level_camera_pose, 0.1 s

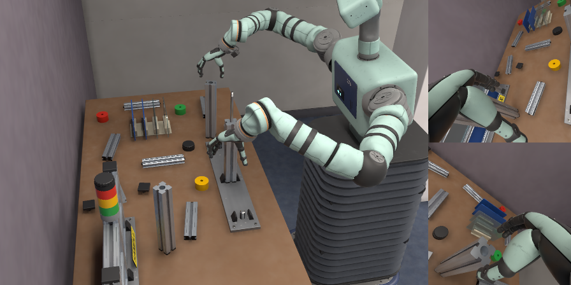R -11 858 1653, 0 100 0, -99 0 16, 65, tips 13 0 104, 18 79 106, 4 78 105. L 40 817 1075, 1 100 1, 89 0 -45, 81, tips 13 10 103, 18 -89 104, 3 -90 105. Base. Camera 1142, 0 58 81, 100 0 0
R497715663500600500401500516065t500500500i500500500m500500500 L510704519501600501589500455081t500500500i500500500m500500500 B500500500

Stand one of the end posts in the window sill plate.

R497718663
